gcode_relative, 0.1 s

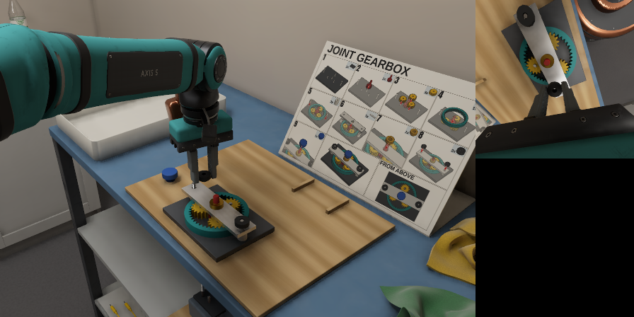R 545 92 101, 0 0 -100, -89 45 0, 27. Camera -35 -408 591, 70 50 -51, 58 -81 -1

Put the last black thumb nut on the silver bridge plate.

G91 G1 X1.2 Y6.0 Z-3.0 A0.0 B0.0 C0.0 S17.6
